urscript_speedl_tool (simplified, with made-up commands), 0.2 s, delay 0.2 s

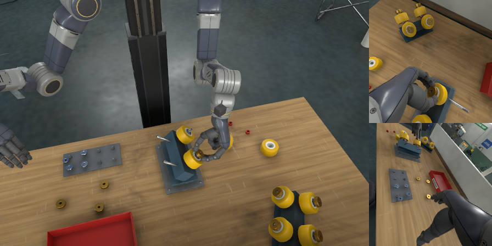R -515 717 506, 0 100 0, 86 0 -51, 96, tips 15 -12 123, 21 106 124, 4 106 125, -13 107 122, -28 104 102. L 50 744 514, -69 71 -18, -70 -58 41, 22, tips 15 -27 124, 24 -64 125, 6 -65 125, -10 -40 63, -21 -39 57. Base. Camera 870, 0 76 65, 100 0 0

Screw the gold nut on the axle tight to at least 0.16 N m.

right: speedl(in_tool([0.000, 0.000, 0.000, 0.00, 0.00, 0.00]), a=5)
right: rq_move(0)
right: set_thumb([0.000, 0.000, 0.000])
right: set_index([0.000, 0.000, 0.000])
right: set_middle([0.000, 0.000, 0.000])
right: set_ring([0.000, 0.000, 0.000])
right: set_little([0.000, 0.000, 0.000])
left: speedl(in_tool([0.002, -0.001, -0.003, -0.02, 0.01, 0.95]), a=5)
left: rq_move(237)
left: set_thumb([-0.004, -0.011, -0.006])
left: set_index([-0.001, 0.004, -0.005])
left: set_middle([0.002, 0.005, 0.002])
left: set_ring([0.000, 0.000, -0.011])
left: set_little([-0.002, 0.001, -0.008])
set_base([0.000, 0.000, 0.00])
